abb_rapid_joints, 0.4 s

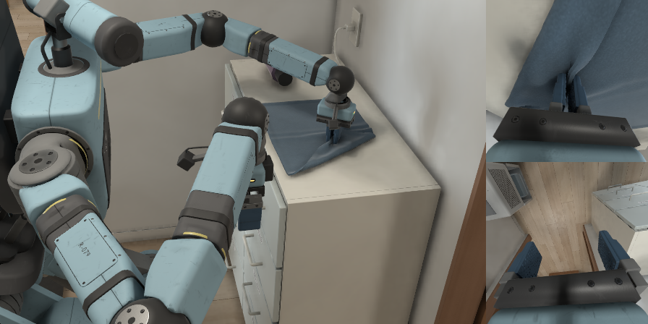R joints 102 71 -80 134 -72 103 -115, 379 -330 1082, 0 0 -100, 0 100 0, 94. L joints 88 26 -98 70 92 -81 100, 737 196 879, 0 0 -100, -83 56 0, 9. Torso joints 211. Camera 216 -1152 1729, 16 82 -55, 98 -18 2
T_ROB_R: MoveAbsJ [101.8,71.1,-79.6,134.2,-71.9,102.5,-114.5], vmax, fine, tool0;
T_ROB_R: g_MoveTo 94.0;
T_ROB_L: MoveAbsJ [88.3,26.2,-98.2,69.5,91.6,-81.2,99.5], vmax, fine, tool0;
T_ROB_L: g_MoveTo 8.7;
Set_torso [211.3];

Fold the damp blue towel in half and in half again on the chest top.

T_ROB_R: MoveAbsJ [101.8,71.0,-79.6,134.2,-71.9,102.5,-114.5], vmax, fine, tool0;
T_ROB_L: MoveAbsJ [90.3,25.5,-96.6,69.4,92.4,-84.1,93.8], vmax, fine, tool0;
T_ROB_L: g_MoveTo 8.5;
